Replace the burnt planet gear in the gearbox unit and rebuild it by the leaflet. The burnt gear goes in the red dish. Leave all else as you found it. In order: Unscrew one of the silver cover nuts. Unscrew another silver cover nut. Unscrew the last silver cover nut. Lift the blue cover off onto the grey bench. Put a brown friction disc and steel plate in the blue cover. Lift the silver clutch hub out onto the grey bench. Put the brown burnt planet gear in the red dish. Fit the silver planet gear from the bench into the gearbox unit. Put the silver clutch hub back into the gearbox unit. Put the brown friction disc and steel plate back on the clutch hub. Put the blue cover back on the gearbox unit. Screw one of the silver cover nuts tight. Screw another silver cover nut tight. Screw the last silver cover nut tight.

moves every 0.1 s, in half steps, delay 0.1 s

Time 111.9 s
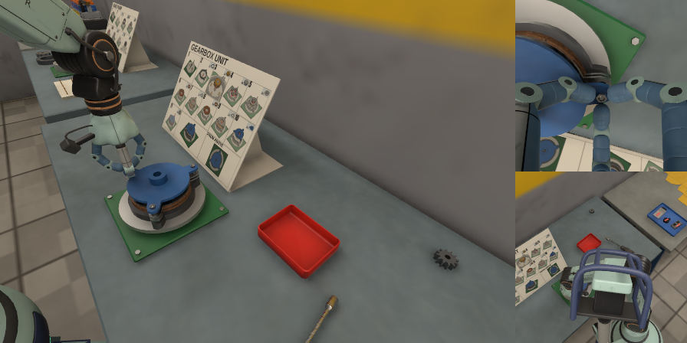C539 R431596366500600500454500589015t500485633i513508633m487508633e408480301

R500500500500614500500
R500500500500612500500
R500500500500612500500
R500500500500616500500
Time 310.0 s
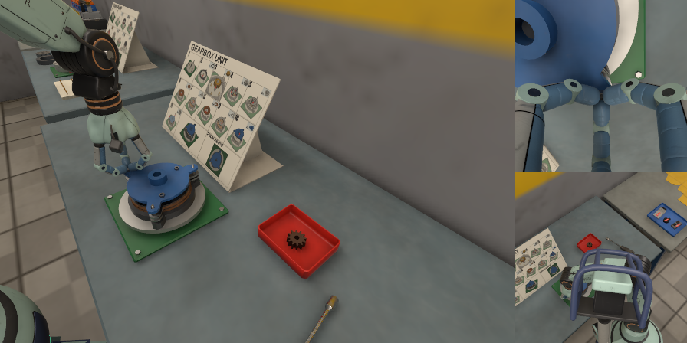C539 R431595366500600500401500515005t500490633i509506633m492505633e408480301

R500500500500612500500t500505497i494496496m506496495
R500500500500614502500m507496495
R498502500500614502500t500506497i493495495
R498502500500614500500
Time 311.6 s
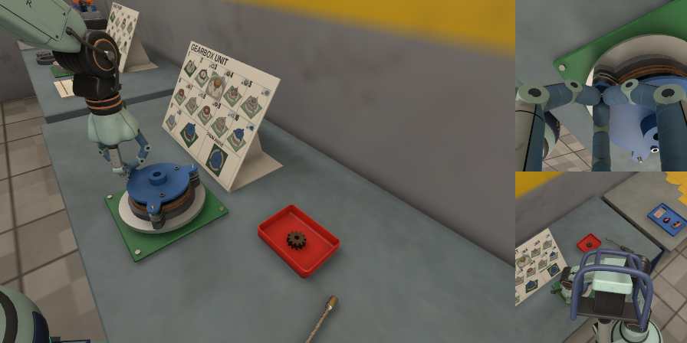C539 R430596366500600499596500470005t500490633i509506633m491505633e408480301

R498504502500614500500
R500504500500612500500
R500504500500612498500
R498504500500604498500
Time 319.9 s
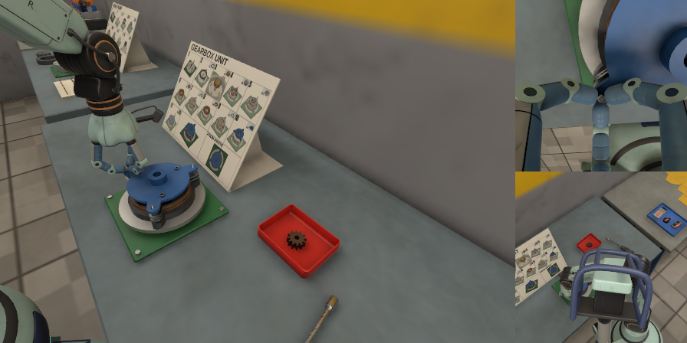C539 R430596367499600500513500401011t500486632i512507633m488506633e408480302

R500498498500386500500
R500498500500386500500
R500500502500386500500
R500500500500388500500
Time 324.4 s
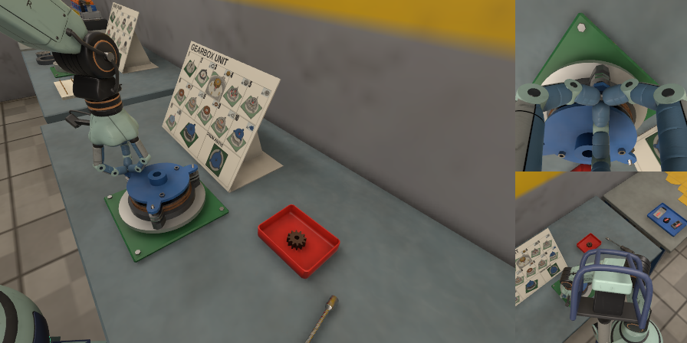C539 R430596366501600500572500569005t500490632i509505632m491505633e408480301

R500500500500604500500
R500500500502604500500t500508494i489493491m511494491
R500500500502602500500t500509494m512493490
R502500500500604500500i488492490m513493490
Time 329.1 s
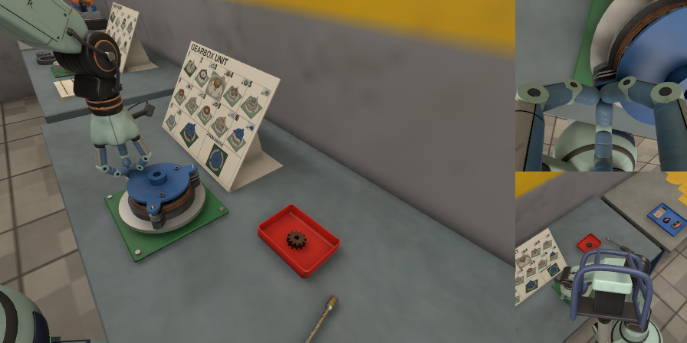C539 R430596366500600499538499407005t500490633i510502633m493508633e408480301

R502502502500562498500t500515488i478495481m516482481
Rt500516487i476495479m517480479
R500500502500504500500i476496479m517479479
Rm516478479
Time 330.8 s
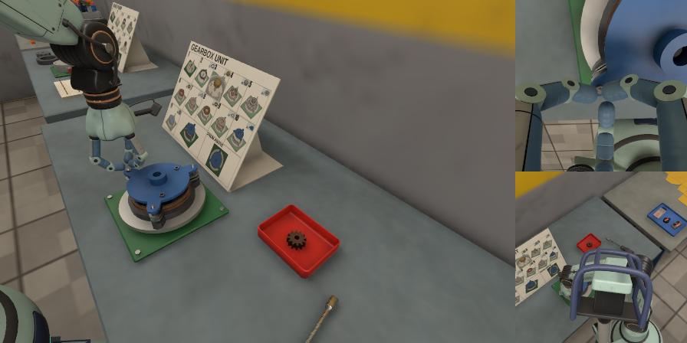C539 R431591366500600499519499402013t500486633i514503633m491512634e407479299

R522476486500402500500t500497499
R525482481500398500500t500500499i500503500m498498499
R524486479500398500500
R526488477500398500500i499501500m499499500
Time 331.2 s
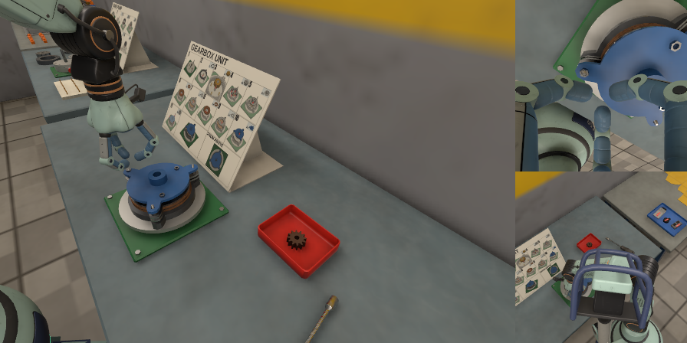C539 R435587362500600500580500440021t500482633i516508632m485510633e406478295

R528492476500396500500
R530496474500396500500
R530496476500398500500
R530496476500398500500
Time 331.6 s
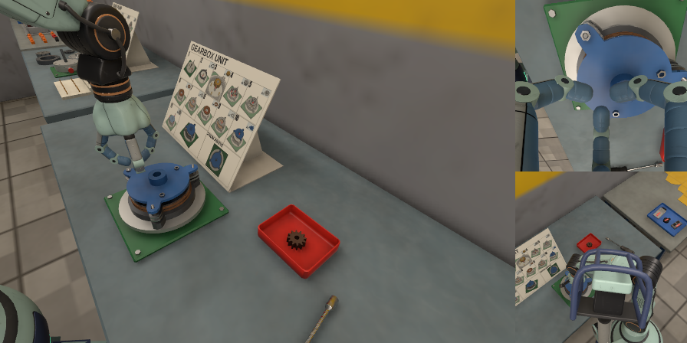C539 R442585356500600500599500514020t500482632i516509632m485509633e405478292

R530498476500398498500
R530502474500396498500
R528504474498396498500
R530506476498396500500
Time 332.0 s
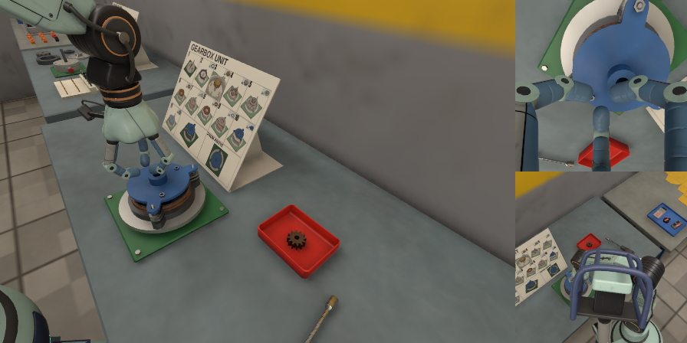C539 R448585351500600501562499579020t500482632i516509632m484509633e404477291

R526510479500398500500
R525516481500398500500
R517522484500404498500
R512524489500416498500
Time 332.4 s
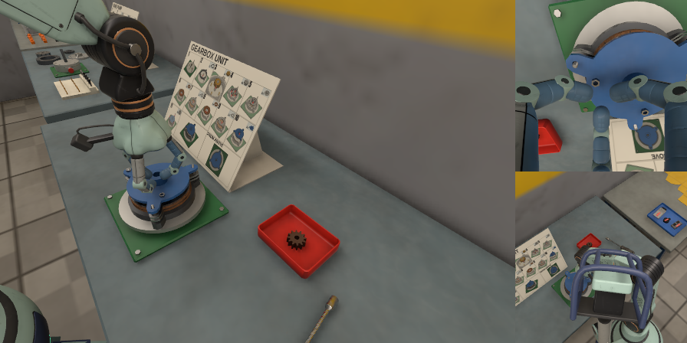C539 R454588346500600500491500600020t500482632i516509632m484509633e405478292

R507516495500448500500
R504506499500482500500
hold
hold
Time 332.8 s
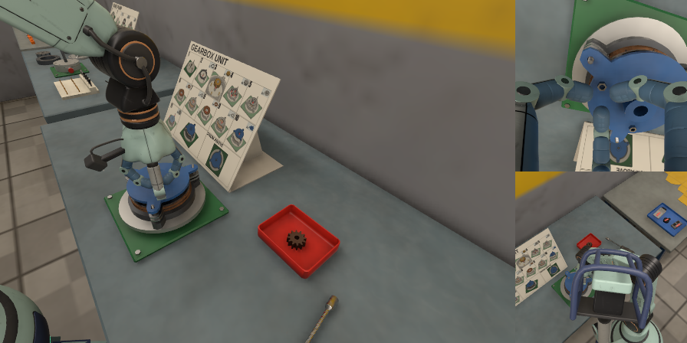C539 R455590345500600501460499592020t500482632i516509632m484509633e407478293

R500512502500502500500
R500524502500504500500
R500528502
R500524502
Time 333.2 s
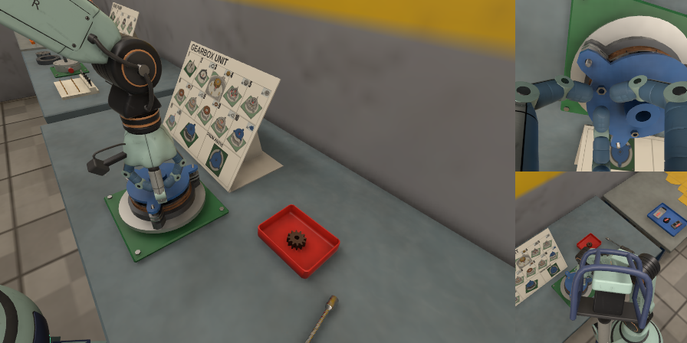C539 R455594346500600500462499592020t500482632i516509632m484509633e408479294

R500514500
hold
hold
Rt500505500i496497500m504497500
hold
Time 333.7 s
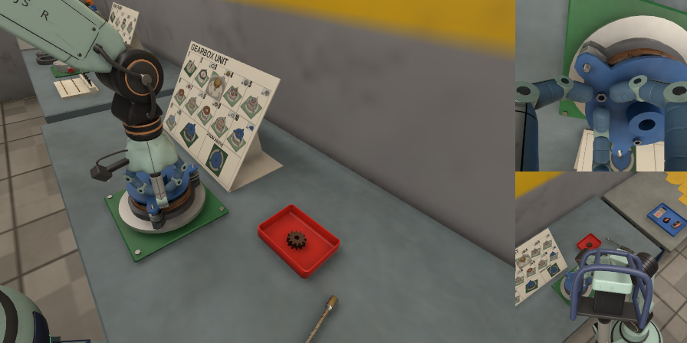C539 R455596346500600500462499592020t500482632i516509632m484509633e410479296

Rm504497500
Rt500504500i496498500m505497500
Rt500504500i496498500
Rt500504500i496498500m505498500
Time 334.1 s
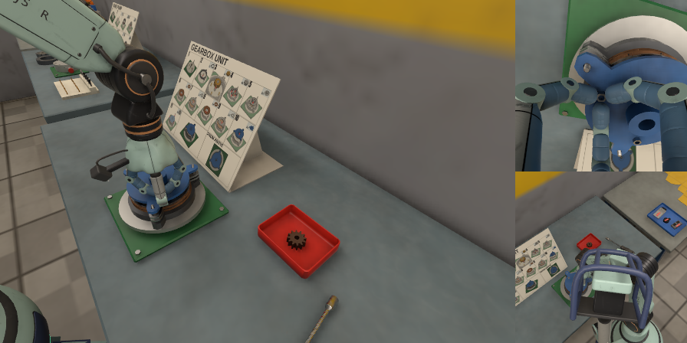C539 R455596346500600500462499592010t500487632i512506633m489506633e409479296

Rt500504500i496498500m505498500
Rt500500499i498499499m502499499
Rt500502498i496498496m504497496
Rt500503497i495497495m505497495
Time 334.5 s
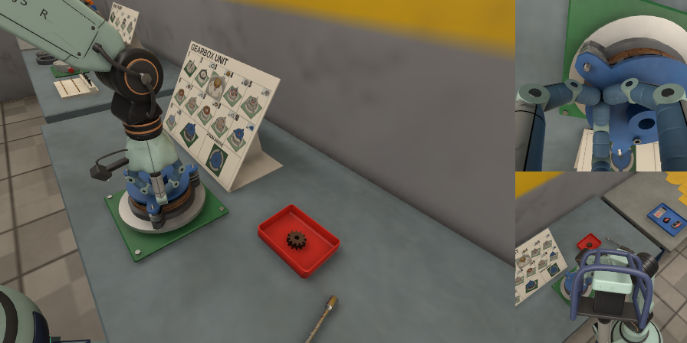C539 R455596346500600501462499592005t500490633i509505634m491505634e409479296

R500500500500498500500m504498496
R500490500500488500500t500503498i496498497
R500480500500472500500
R497480494500440500500
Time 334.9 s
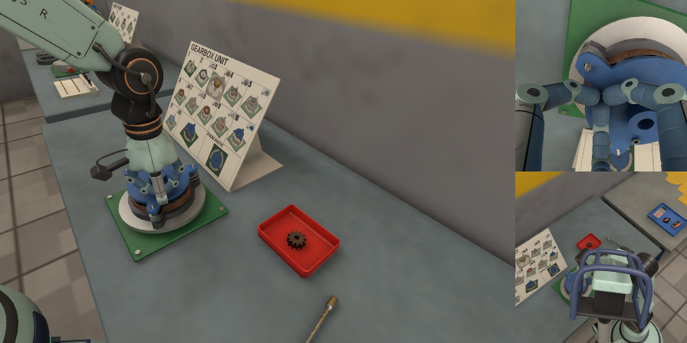C539 R455595346500600500458499591005t500490632i509505632m492505632e409479295

R495486485500410500500
R494494481500398500500
R494496479500396500500
R494500479500394500500
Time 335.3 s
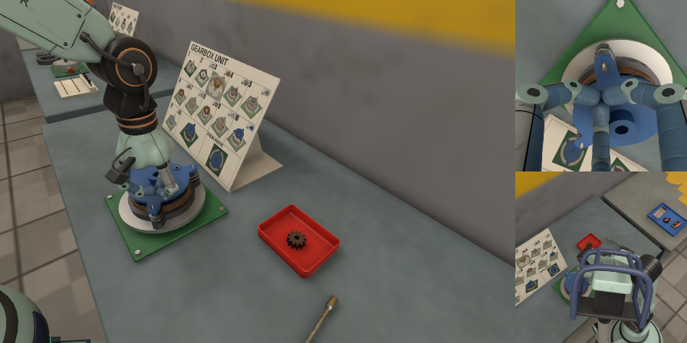C539 R454592343500600501415499552005t500490632i509505632m492505632e406478292

R493504477500394500500
R496508480500396500500
R495510485500402500500
R497506493500440500500
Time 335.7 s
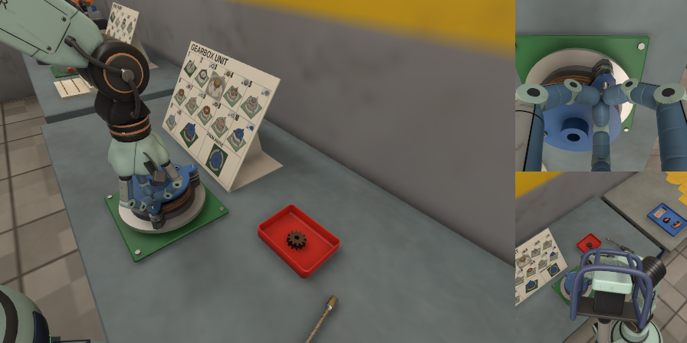C539 R453593339499600500403499475005t500490632i509505632m492505632e404477290

R499502496
hold
R500500500
hold
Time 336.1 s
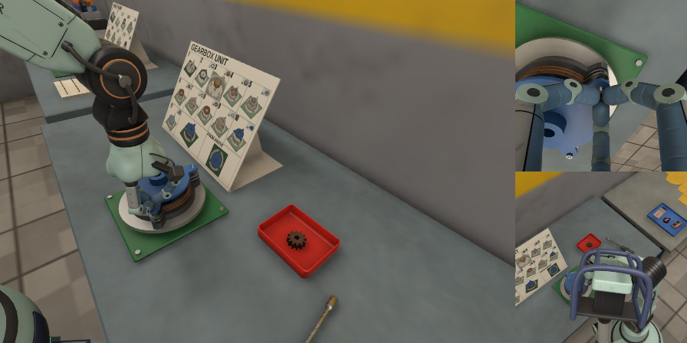C539 R453594338499600500413499451005t500490632i509505632m492505632e404477290

R500502500
R498504500
R498506500
R500504502500506500500
R500504502500548500500
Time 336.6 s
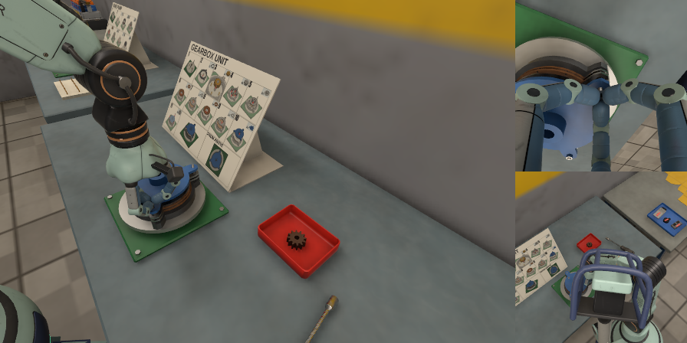C539 R452594338499600500413499451005t500490632i509505632m492505632e404477290

R500504500500594500500
R500502498500614500500
R498500498498620500500i496497497m503497498
R498500498498620500500
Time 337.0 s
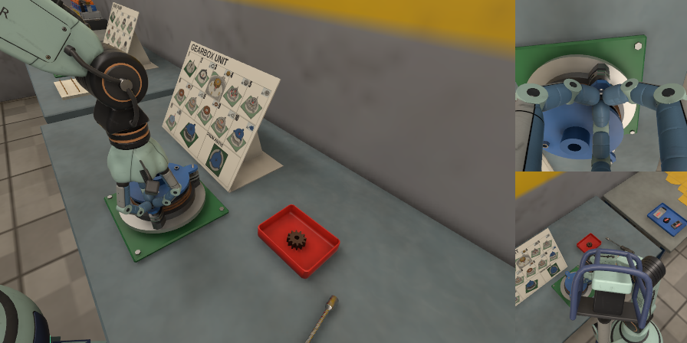C539 R453595338500600501400500505005t500489632i509505632m492505632e404477290

R500500498500620500500
R498500498500618500500
R498500500500618500500
R498502500500618500500
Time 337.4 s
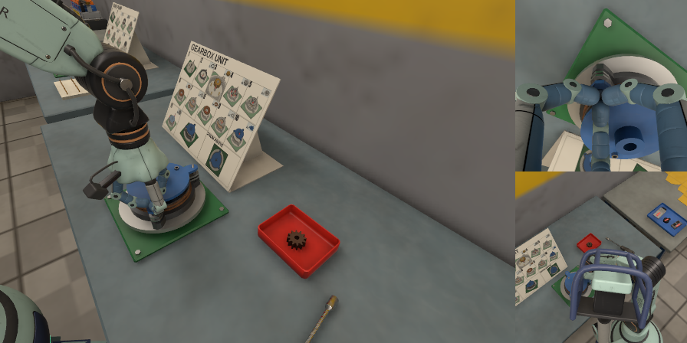C539 R453595338500600500442500582005t500489633i509505632m491504633e404477290

R498502500500618500500
R498502500500620500500
R498502498500620500500
R498502498500618500500t500504497i498497498
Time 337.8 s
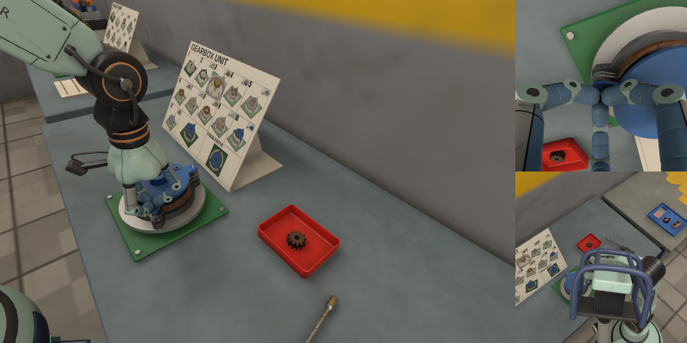C539 R453595338501600500527500596005t500489633i508505632m491504633e404477290

R498502498500618500500
R498502498500618500500
R498500500500618500500
R498500500500620500500
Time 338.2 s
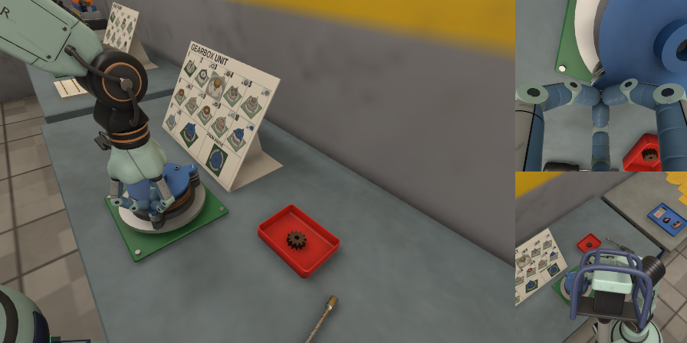C539 R452595338501600500592499539005t500490632i509505632m491505633e404477291

R498502500500620500500
R498502500502616500500
R498502500502620500500
R498502500500620500500
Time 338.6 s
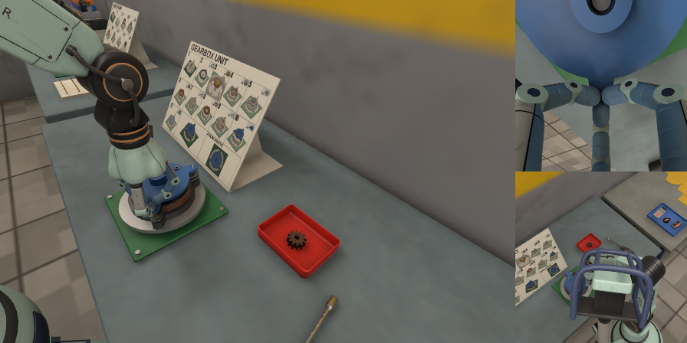C539 R452595338500600499589499453005t500490632i509505632m491505633e405477291

R498500500500618500500
R498500498500618500500
R498500498500620500500
R498502498500616500500i496498497
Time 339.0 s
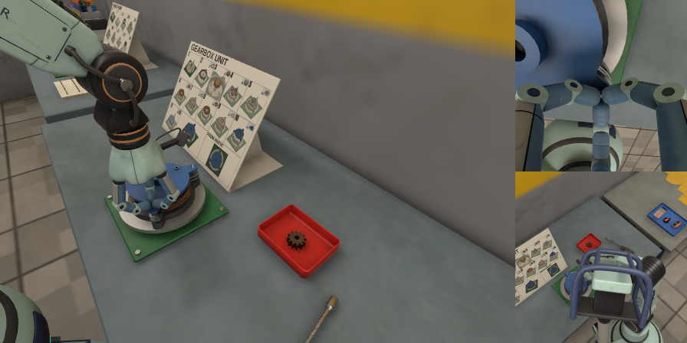C539 R452595338500600500518500402005t500490632i510504632m491505633e404477290

R498502500500608500500
R498502500500568500500
R498502500500528500500
hold
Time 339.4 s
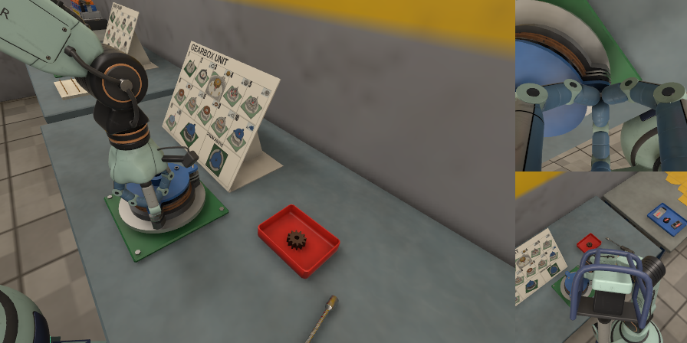C539 R452595338500600500451500413005t500490632i510504632m491504633e404477291

hold
R500500500500500500500i495499498
hold
hold
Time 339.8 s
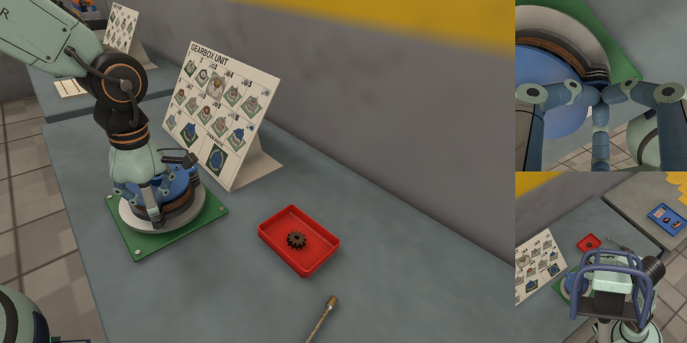C539 R452595338500600500446500416005t500490632i510504632m491504633e404477290

hold
R498500500500498500500i496499498
R498500500500494500500t500501499i498500499m501499499
R498500498500490500500t500499500i501500500m499500500
R498500498500480500500t500497500i503501500m497502500
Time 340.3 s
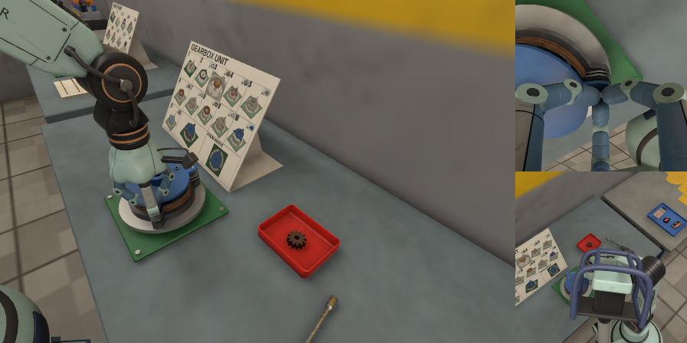C539 R452595338500600500447500415005t500490632i510504633m491504633e404477290

R498500500500444500500t500496500i504502500m496503500
R500502502500404500500m497502500
R500502502500388500500i502502500m497502500
R500500500500388500500
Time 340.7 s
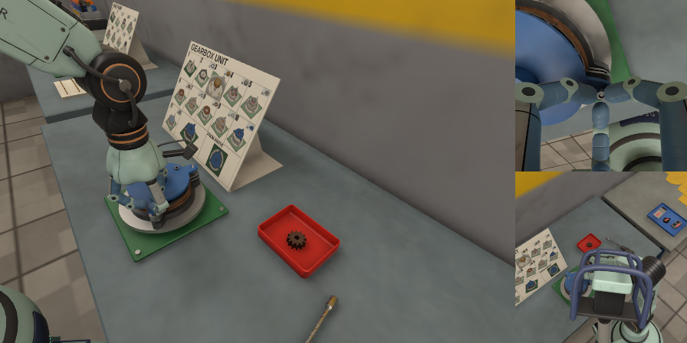C539 R452595338500600500486500401012t500486632i513506633m488506632e404477291

R500498500500386500500i500501500m499501500
R500498500500386500500
R500500502500388500500
R500500502500388500500
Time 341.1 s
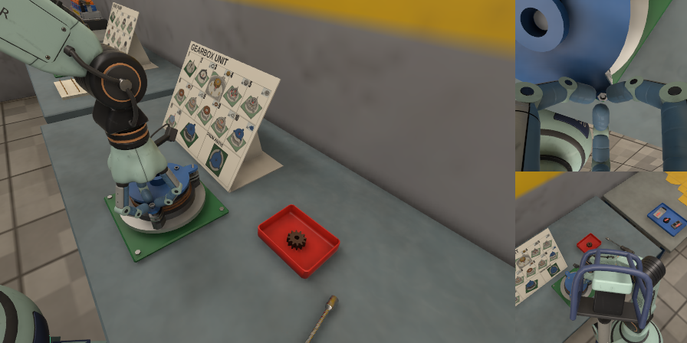C539 R452595338500600499566500425014t500485632i513507633m487507633e404477291

R500500500500386500500
R500500498500384500500
R500500498500384500500
R500500500500386500500
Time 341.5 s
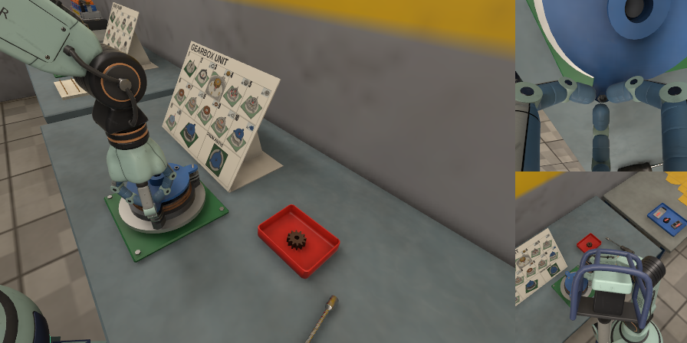C539 R452595338501600500600499500014t500485632i513507633m487507633e404477290

R500500500500386500500
R500500500498384500500
R500500500498384500500
R500502500500386500500
